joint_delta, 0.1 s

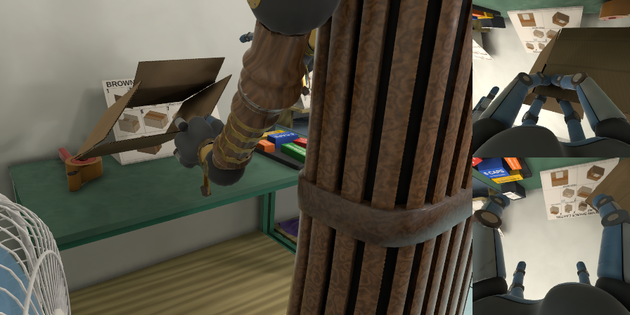R joints -24 -41 1 120 -62 -32 33, 453 -231 1145, 91 -12 -40, 40 57 72, 195, tips 0 -110 179, 110 0 179, 0 110 179, -110 0 179. L joints -8 -28 -9 74 -4 42 -46, 425 69 1004, 95 -32 -3, 21 68 -70, 8, tips 0 13 177, 12 0 177, -2 -14 178, -13 -1 177. Torso joints 763. Base. Camera -446 616 1296, 73 -59 -33, -62 -78 1

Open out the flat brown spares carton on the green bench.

R500500499500500499500500t500500500i500500500m500500500r500500500 L500501501499499503499492t499497499i495496498m507511494r510502494 B500500500
